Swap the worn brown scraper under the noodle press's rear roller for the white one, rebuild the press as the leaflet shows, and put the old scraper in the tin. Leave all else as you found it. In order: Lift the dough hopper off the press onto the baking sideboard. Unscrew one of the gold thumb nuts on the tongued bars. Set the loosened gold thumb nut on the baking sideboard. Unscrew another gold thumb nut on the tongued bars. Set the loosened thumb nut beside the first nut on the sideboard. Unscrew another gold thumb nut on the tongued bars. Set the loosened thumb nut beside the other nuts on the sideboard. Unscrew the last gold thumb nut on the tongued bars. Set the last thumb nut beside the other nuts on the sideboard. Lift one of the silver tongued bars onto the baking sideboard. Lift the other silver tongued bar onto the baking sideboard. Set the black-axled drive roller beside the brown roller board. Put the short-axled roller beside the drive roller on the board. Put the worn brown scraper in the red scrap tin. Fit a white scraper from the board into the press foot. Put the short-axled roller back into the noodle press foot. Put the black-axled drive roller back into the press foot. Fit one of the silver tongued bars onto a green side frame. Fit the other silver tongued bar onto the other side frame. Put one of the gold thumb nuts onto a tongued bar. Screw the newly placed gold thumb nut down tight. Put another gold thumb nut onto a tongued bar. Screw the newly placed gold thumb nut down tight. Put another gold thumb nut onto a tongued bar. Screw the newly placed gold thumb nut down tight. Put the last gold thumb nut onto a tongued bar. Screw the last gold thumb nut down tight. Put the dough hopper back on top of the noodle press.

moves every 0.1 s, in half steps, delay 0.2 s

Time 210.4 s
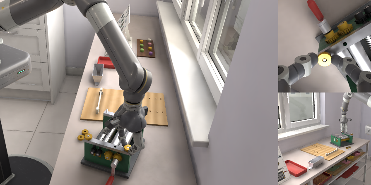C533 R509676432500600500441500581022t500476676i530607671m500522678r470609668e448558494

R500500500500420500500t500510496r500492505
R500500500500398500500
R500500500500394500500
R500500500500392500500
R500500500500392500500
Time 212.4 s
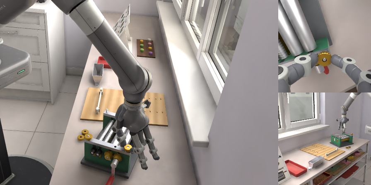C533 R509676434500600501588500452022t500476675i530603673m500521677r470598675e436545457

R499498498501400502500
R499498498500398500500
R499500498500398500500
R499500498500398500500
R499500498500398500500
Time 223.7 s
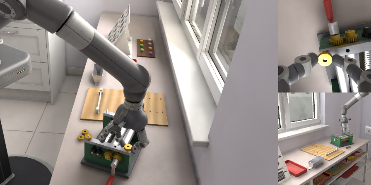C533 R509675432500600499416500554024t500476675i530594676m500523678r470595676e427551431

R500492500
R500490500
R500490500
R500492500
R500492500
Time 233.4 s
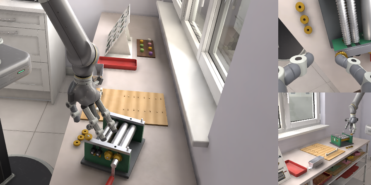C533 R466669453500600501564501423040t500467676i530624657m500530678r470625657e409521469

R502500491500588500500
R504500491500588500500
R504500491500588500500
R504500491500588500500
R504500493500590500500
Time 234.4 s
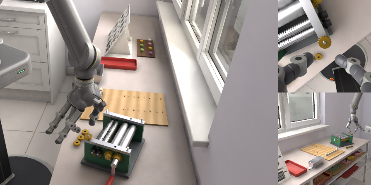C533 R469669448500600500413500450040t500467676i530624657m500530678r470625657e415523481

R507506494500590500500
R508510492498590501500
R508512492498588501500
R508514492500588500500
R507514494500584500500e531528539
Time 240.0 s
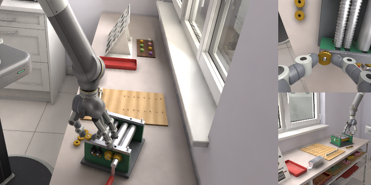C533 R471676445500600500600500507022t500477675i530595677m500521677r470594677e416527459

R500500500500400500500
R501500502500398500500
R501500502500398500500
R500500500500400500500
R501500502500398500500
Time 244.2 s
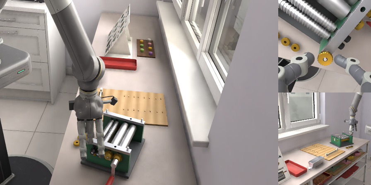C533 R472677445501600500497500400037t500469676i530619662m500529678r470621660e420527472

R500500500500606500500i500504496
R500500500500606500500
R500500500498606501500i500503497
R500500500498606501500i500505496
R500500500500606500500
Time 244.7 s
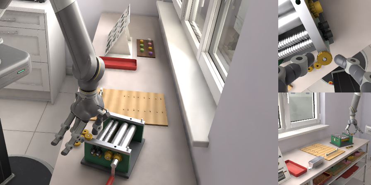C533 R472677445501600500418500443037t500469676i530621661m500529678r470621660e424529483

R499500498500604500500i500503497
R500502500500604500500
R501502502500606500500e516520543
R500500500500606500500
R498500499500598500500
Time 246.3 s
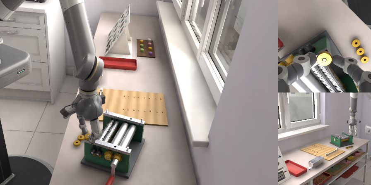C533 R471677444500600500439500579027t500473676i530625657m500523678r470620661e430537501

Rt500509497i500494505m500490496r500501499
Rt500513496i500493506m500484494r500497502
Rt500513496i500493506m500484494r500494505
Rt500513496i500492506m500483494r500494505
Ri500492506r500496503
Ri500492506r500496502
Ri500492505r500497502
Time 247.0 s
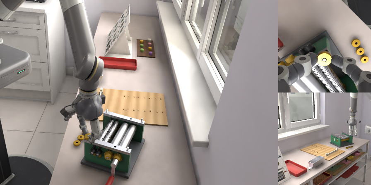C533 R472677444500600500439500579024t500475676i530615665m500522678r470612668e430537501

Ri500492505r500498501
R500500500500492500500i500492505r500495503
R498500501500454500500i500492504r500496503
R498500501500412500500r500495503
R500500500500394500500
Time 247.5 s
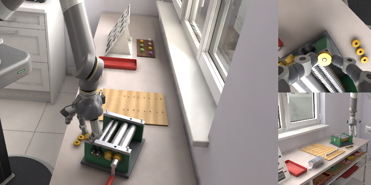C533 R472677444500600499427500569024t500475676i530602673m500522678r470606672e430536499

R500500500500392500500i500496502r500501499
R500500500500394500500i500496502r500500499
R500500500500394500500r500499500
R500500500500392500500r500496502
R500500500500392500500r500494503
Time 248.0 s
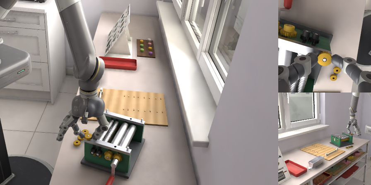C533 R472677444500600499401500483024t500475676i530596676m500522678r470603673e426530487

R500500500500394500500
R498500501500394500500
R498500501500394500500r500497501
R500500500500394500500
R500500500502394501500
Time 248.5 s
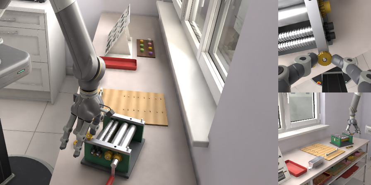C533 R472677445501600499465500406024t500475676i530595676m500522678r470597675e422527476

R500500500502394501500
R500500500500394500500
R498500501500398500500
R500500500500424500500
R500498500502448499500
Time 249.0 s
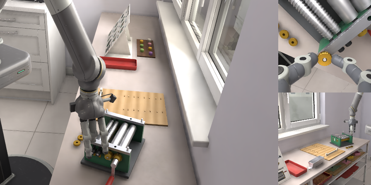C533 R472677445500600500570500428024t500476676i530595676m500523678r470595676e418527466

R500498500502434499500
R500500500500410500500
R500498500500400500500
R500498500500398500500
R500500500500398500500
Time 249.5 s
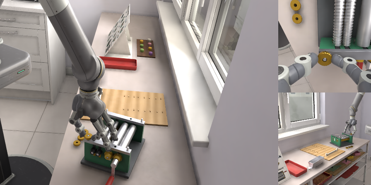C533 R471676445500600501600500496024t500476676i530595676m500523678r470595676e416526459

R500498500500398500500
R500498500501398502500
R500500500501398502500
R498500501500398500500
R498498501500398500500
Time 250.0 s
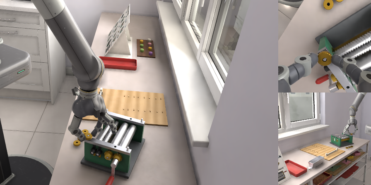C533 R471676445499600500566500575024t500476676i530595676m500522678r470595676e413528450

R498498501500398500500
R498500501500400500500
R498500501500398500500
R498498501500398500500
R498500501500398500500
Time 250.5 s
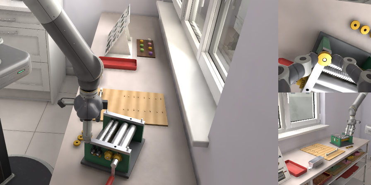C533 R471676444499600500473500596024t500476676i530595676m500522678r470595676e410530441

R498500501500404500500
R498498501500442500500
hold
hold
hold
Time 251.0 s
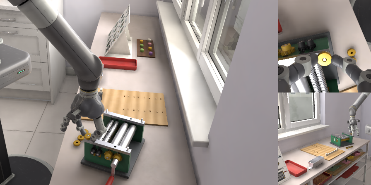C533 R472676444500600499414500551023t500475676i530595676m500522678r470595676e407532435

R498500501t500506498m500491497
Rt500499500m500499500
Rt500498500m500501500
R500502500500508500500t500498500m500503500
R500502500500546500500t500497500m500504500
R500500500500588500500t500496500i500508496m500505500r500508496
R501498502500604500500i500517491r500517491
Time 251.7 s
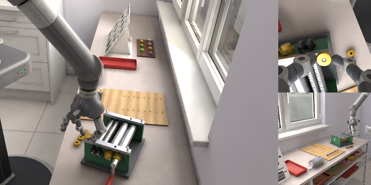C533 R472677444500600499418500557028t500473676i530595676m500524678r470595676e408532437

R500500500500608500500i500520488r500517490
R499500498500608500500i500519487r500516489
R500500500500606500500i500513490m500501500r500514489
R501498502500606500500i500509492r500511492
R500500500500606500500i500505495r500507495
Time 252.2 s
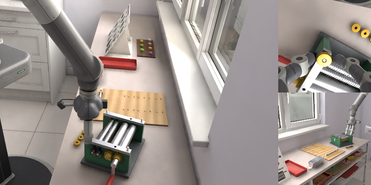C533 R471677444499600500505500600036t500469676i530617663m500528678r470615665e411529446

R499500498500606500500i500503497r500503497
R500500500500606500500
R500500500500606500500r500501499
R500500500500606500500i500501500r500503497
R500500500500606500500r500503497
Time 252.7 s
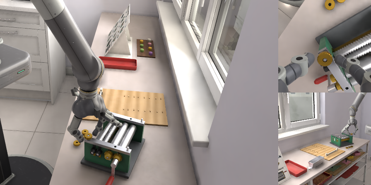C533 R471677445500600501589500546037t500469676i530624657m500529678r470621661e414527455

R498500501500606500500r500504496
R498498501500606500500r500503497
R500498500500606500500r500503497
R501500502500606500500
R501502502500606500500
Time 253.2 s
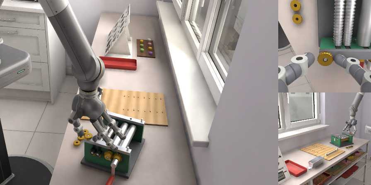C533 R471676445500600501585500447037t500469676i530625657m500529678r470620661e417526464

R500500500498606501500r500503497
R500498500498606501500r500503497
R500500500500604500500r500503497
R500502500500606500500r500503497e511506526
R500500500500606500500
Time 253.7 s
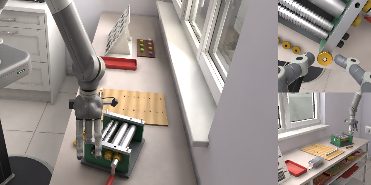C533 R472676445501600500497500400037t500469676i530625657m500529678r470617663e421527474

R500498500500606500500r500505496
R498500501500606500500r500506495
R500500500498606501500
R500500500498606501500r500505496
R500500500500606500500r500505496
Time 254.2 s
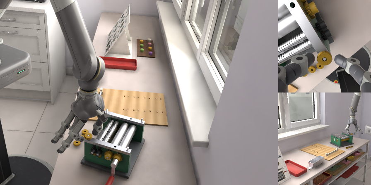C533 R472676445500600500412500452037t500469676i530625657m500529678r470618662e424530484

R500502500500606500500r500505496
R500500500498606501500r500503497
R500500500498604501500
R500500500500598500500
R499500498500560500500
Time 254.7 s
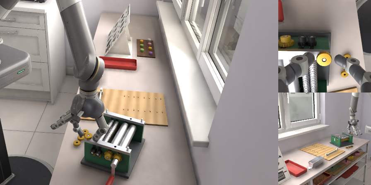C533 R472676444500600499414500551037t500469676i530625657m500529678r470623658e429535498

hold
R500500500500502500500
hold
hold
Rt500505500m500496500
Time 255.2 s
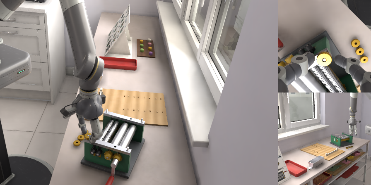C533 R472676444500600500439500579037t500469676i530625657m500529678r470624657e430537501

Rt500506500m500495500
hold
Rt500506500m500495500
Rt500501500m500495500
R498500501m500495500
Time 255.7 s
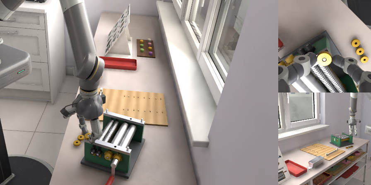C533 R472676444499600499439500579026t500474677i530625657m500524678r470624657e430537501

Rt500504499m500496499
Rt500510497i500497503m500491497r500495504
Rt500514495i500493506m500485494r500493506
Rt500514495i500491508m500484494r500492506
Rt500514495i500492506m500483493r500492506
Ri500492506r500492506
Ri500493505m500483494r500492505
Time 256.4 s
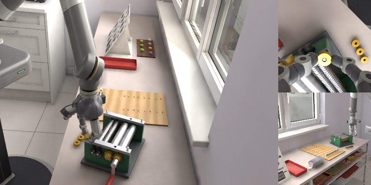C533 R471676444499600500439500579023t500475676i530618663m500521678r470617663e430537501

Ri500497502r500492505
Rr500492505
R500500500500492500500r500492505
R498500501500454500500r500492505
R498500501500412500500r500491504
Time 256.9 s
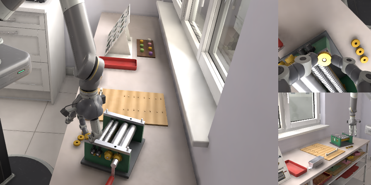C533 R471677444499600500438500578023t500476676i530606672m500521678r470605671e430537501

R500500500500394500500
R500500500500392500500
R498500501500392500500
R498500501500394500500
R500500500502394499500
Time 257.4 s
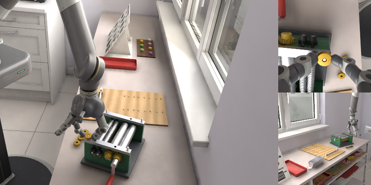C533 R472677444500600499400500503022t500476676i530605672m500521678r470595676e426531489

R498500501502394499500
R498500501500394500500
R499500502500392500500
R499500502500392500500
R498500501502394501500
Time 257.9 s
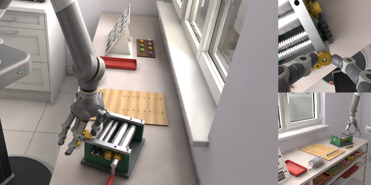C533 R472676445501600499446500416022t500476676i530605672m500521678r470595676e422528478

R498500501502394501500
R498500501500394500500
R498500501500394500500
R498500501502398501500
R500500500502424501500
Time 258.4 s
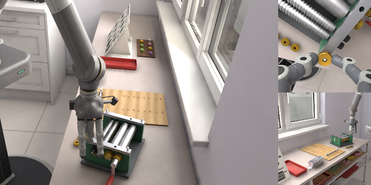C533 R472676445501600500546499411022t500477676i530605672m500522678r470595676e419527468

R500498500502448499500
R498498501500436500500
R498500501500412500500
R500498500500400500500
R500498500501398502500
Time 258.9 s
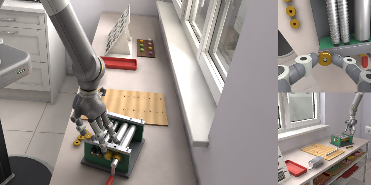C533 R471676445500600500594500466022t500477676i530605672m500522678r470595676e416526461

R500500500501398502500
R500500500502398499500
R498498501502398499500t500512496i500503498m500481493r500499501
R500500500500398500500
R501500502501398502500
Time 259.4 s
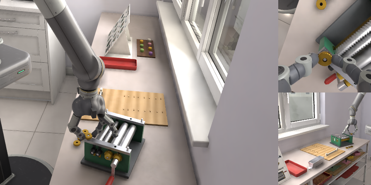C533 R471676445500600501573500568022t500477676i530605672m500522678r470595676e413527452

R499498502501398502500
R498500501500396500500
R498500501500398500500
R499500502500398500500
R498500501500398500500
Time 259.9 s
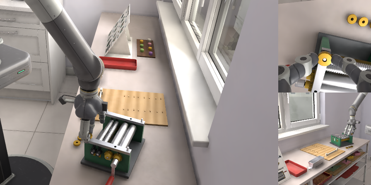C533 R471676444499600500492500600022t500476676i530605672m500522678r470594676e410529443

R498500501500398500500
R498500501500406500500
R498500501500442500500
hold
R498500501500498500500
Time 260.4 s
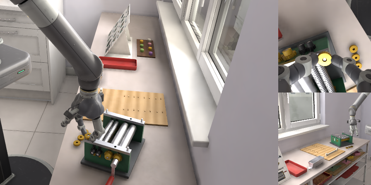C533 R472676444500600499416500554022t500476676i530606672m500522678r470594676e407532435

hold
hold
Rt500509497i500502499m500486495
Rt500503499i500501500m500495498
Rt500499500m500501500
R498500501500508500500t500498500m500502500
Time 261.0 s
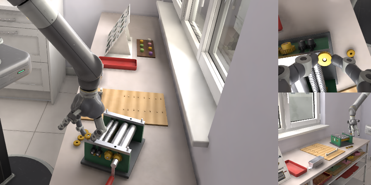C533 R472676444500600499414500550023t500476676i530606672m500522678r470594676e407532435

R498500501500546500500t500497500m500503500
R498500501500588500500t500496500m500504500
R500500500500606500500t500495499i500509494m500505500r500515492
R500500500500608500500t500496499i500507495r500517491
R502498499500608500500t500498500i500513490r500517490
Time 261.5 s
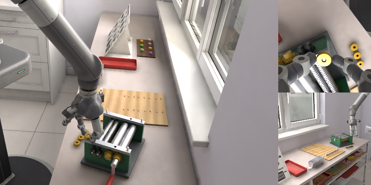C533 R471676444499600499445500584031t500471676i530605672m500526678r470595676e409530440

R500498500500606500500i500508493r500516489
R500500500500606500500i500509493r500514490
R500500500500606500500r500510492
R500500500500606500500r500505496
R500500500500606500500i500505496r500503497
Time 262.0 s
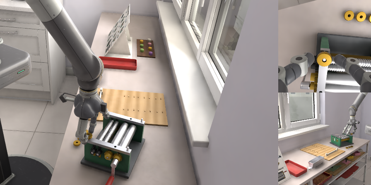C533 R471676445499600500545500589037t500468676i530614666m500529678r470622660e412528450

R500500500500606500500i500505496
R500500500500606500500i500505496
R498500501500606500500i500505496
R498498501500606500500i500505495
R500498500500606500500
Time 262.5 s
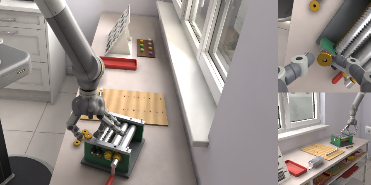C533 R471676445500600501600500507037t500468676i530620661m500529678r470622659e415526459

R500500500500606500500i500504496
R501500502500606500500i500503497
R501500502500606500500i500503497
R500500500500606500500
R500500500500606500500i500503497
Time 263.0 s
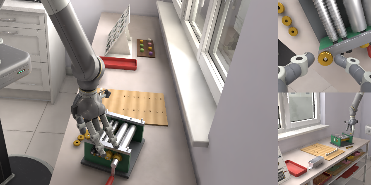C533 R472676446501600501547500412037t500468676i530620661m500529678r470622659e418526468

R500500500500606500500i500503497
R500500500498606501500i500503497e512506530
R500500500499606502500i500503497
R500500500500606500500i500503497
R500500500500606500500
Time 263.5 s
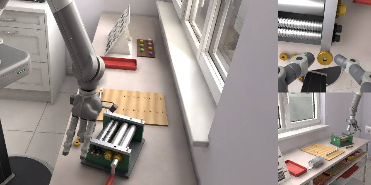C533 R472676445500600500448500415037t500468676i530617664m500529678r470622659e422528477

R498500501500606500500i500505496
R500500500498606501500
R500500500498606501500
R500500500500606500500i500505496
R500502500500606500500i500505496
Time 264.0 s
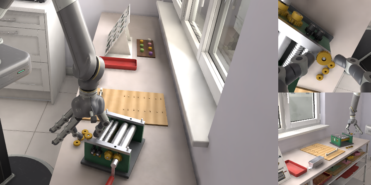C533 R472676445500600499400500502037t500468676i530620661m500529678r470622659e426531489

R499502498498606501500
R502500499498598501500
R501500502500560500500
R500500500i500502498
hold
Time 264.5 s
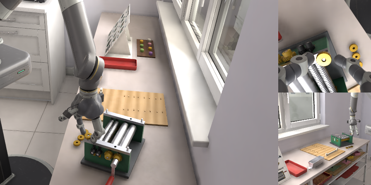C533 R472676444499600499436500577037t500468676i530623659m500529678r470622659e430537501

hold
Rt500505500i500502498m500496500r500502498
Rt500506500m500495500
Rm500495500
Rt500506500m500495500r500503497
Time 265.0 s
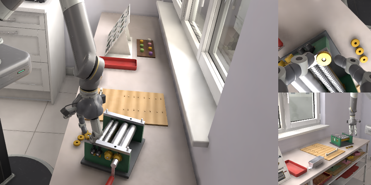C533 R471676444499600500438500579034t500470676i530622659m500527678r470622659e430537501

Rt500500499m500495500
Rt500502499m500499499
Rt500506498i500501499m500493497r500502498
Rt500511497i500497502m500487495r500498501
Rt500514496i500493505m500483494r500494505
Ri500492506r500493505
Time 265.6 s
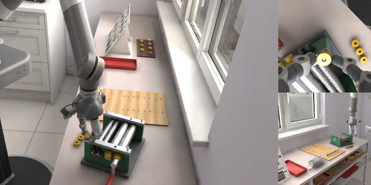C533 R472676444499600500438500579025t500474676i530620661m500522677r470619662e430537501

Ri500495504r500494504
Ri500498501r500495503
Rr500493505
R498498501500494500500i500499500r500492505
R498498501500454500500i500495503r500494504
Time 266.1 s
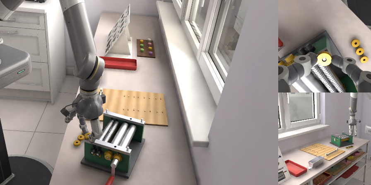C533 R472676444499600500438500579024t500474676i530608670m500522677r470609669e430537501

R498500499500412500500i500493504r500499501
R498500499500396500500i500493504r500499500
R498498499500392500500r500500499
R498500499500392500500i500496502r500501499
R498500499500394500500r500497501
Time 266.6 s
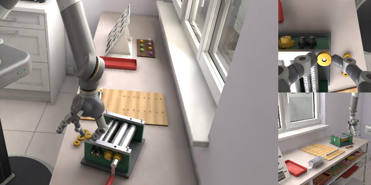C533 R472676444500600499400500504024t500474676i530601674m500522677r470603673e427532491

R499498498500394500500i500497501r500494503
R499500498502392499500
R499500498502392499500i500497501r500495502
R499500498500394500500
R499500498500394500500i500497501r500497501
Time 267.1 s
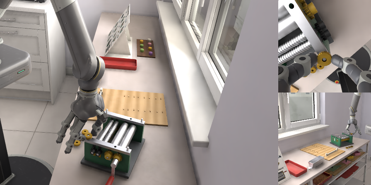C533 R472676445501600500438500422024t500474676i530597675m500522677r470598675e422528479

R499500498500394500500
R501500498500394500500
R502500499500394500500
R502500499500392500500
R500500500501398502500
